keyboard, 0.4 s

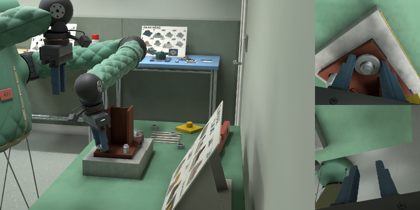R -262 266 1222, 0 100 0, -15 0 -99, 28. L -178 510 1466, 18 98 11, -54 0 84, 39. Camera 602, 0 24 97, 100 -2 0

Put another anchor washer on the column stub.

L> f3 z15
